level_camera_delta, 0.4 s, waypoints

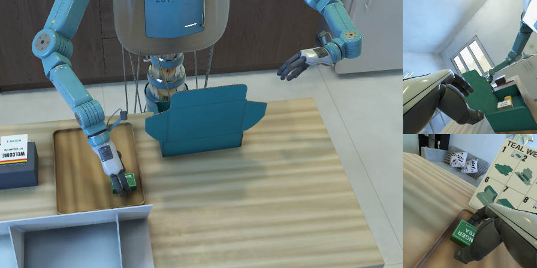R -156 1397 1115, 30 95 7, 23 0 -97, 67, tips 15 6 124, 21 88 125, 4 88 125. L 316 1213 1390, -68 71 -20, 54 67 52, 47, tips 15 -15 125, 21 -78 126, 4 -78 125. Base. Camera 2222, 4 73 68, 100 -5 0

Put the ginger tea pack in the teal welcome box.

R500500499500500500486t500509500i500491500m500491500 L500500500500500500499t500500500i500500500 B500500500
